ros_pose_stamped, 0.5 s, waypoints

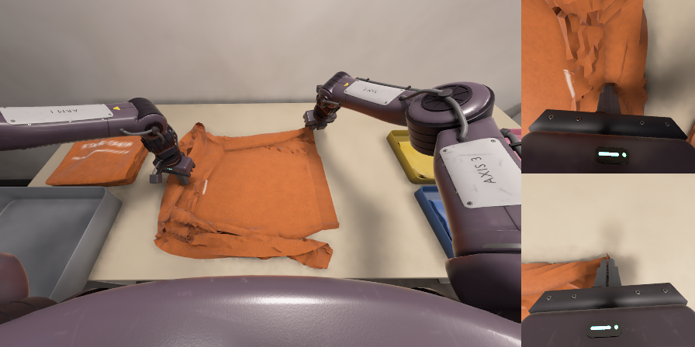R 753 -234 38, 44 0 -90, 16 -99 7, 2. L 489 265 23, 0 0 -100, 21 98 0, 0. Base. Head 0 55. Camera 128 -13 588, 57 1 -82, 0 -100 -1
right_pose: {position: {x: 0.7526, y: -0.2339, z: 0.0375}, orientation: {x: 0.971, y: 0.084, z: 0.224, w: 0.018}}
right_gripper: {position: 0.0017}
left_pose: {position: {x: 0.4889, y: 0.2649, z: 0.0226}, orientation: {x: -0.104, y: -0.995, z: -0.001, w: 0.001}}
left_gripper: {position: 0.0000}
base: {forward: 0.0000, left: 0.0000, turn_left: 0.000}
head: {pan: -0.001, tilt: 0.961}

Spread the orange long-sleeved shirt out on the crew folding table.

right_pose: {position: {x: 0.7534, y: -0.2342, z: 0.0333}, orientation: {x: 0.971, y: 0.084, z: 0.224, w: 0.018}}
right_gripper: {position: 0.0000}
left_pose: {position: {x: 0.4885, y: 0.2648, z: 0.0370}, orientation: {x: -0.104, y: -0.995, z: -0.001, w: 0.001}}
